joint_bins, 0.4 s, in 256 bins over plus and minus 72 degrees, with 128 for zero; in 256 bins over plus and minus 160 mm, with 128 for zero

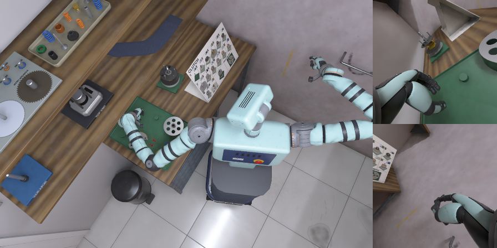R joints 47 109 -29 132 88 -59 71, 440 -316 1163, 26 2 -97, 96 9 26, 0, tips 28 65 80, 24 92 102, 4 34 54. L joints -38 46 49 96 110 -80 -23, 181 631 901, 0 0 -100, -100 9 0, 24, tips 12 -21 104, 20 -57 105, 5 -58 105. Torso joints 288. Base. Camera -359 153 2351, 33 12 -93, 12 -99 -8

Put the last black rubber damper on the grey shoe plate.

128 128 128 128 128 128 128 0 128 128 128 128 128 128 128 128 128 117 118 135 124 146 115 100 77 128 128 128 128 128 128 128 128 128 128 128 128 128
